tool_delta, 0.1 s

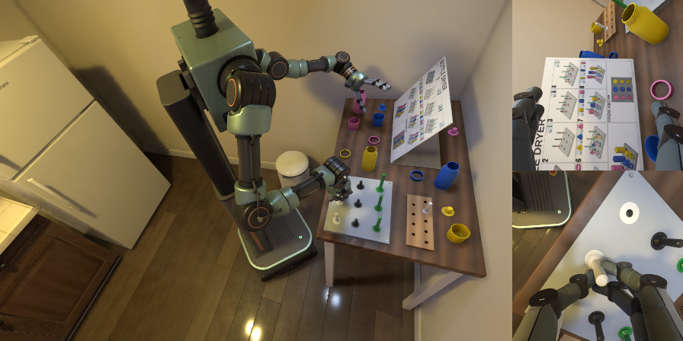R 136 923 534, 12 99 12, 92 -15 35, 0, tips 0 -8 145, 12 12 147, -12 -1 142. L 352 778 920, 49 44 -76, -46 86 20, 126, tips 0 75 145, 12 -74 147, -12 -74 147. Base. Camera 994, -18 77 61, 97 23 0

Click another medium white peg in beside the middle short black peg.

R500499504t500516492i500478489m500494496 L500500500
